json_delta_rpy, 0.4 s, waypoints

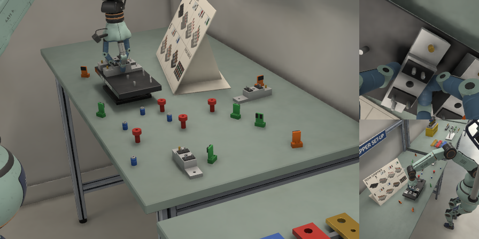R 463 353 85, -1 -4 -100, 1 100 -4, 22, tips 0 -33 146, 6 11 141, -4 11 142. Base. Camera 21 -1386 724, 31 85 -43, 93 -37 -6

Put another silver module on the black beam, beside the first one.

{"arm": {"position": {"x": -0.1, "y": 0.0, "z": -0.9}, "rotation": {"roll": 0.1, "pitch": -0.1, "yaw": 0.1}, "grip": 0.18, "thumb": {"thumb_x": 0.0, "thumb_y": -3.5, "thumb_z": 0.1}, "index": {"index_x": 2.7, "index_y": 1.6, "index_z": 0.2}, "middle": {"middle_x": -2.8, "middle_y": 1.7, "middle_z": 0.3}}}
